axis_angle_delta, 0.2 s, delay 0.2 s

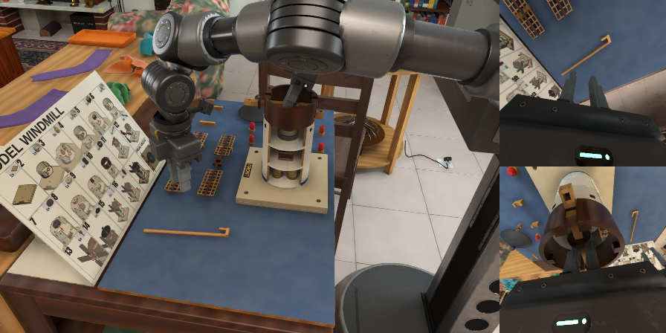R 475 18 239, 34 0 -94, -2 100 -1, 11. L 666 240 163, 0 0 -100, -74 67 0, 25. Base. Camera 432 808 661, 13 -78 -61, -99 -17 1

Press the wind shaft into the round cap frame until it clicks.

right position: 0.0 0.0 -0.2; gripper: 0.0
left rotation: 0.38 0.39 0.84 0.1
base: 0.0 0.0 0.0
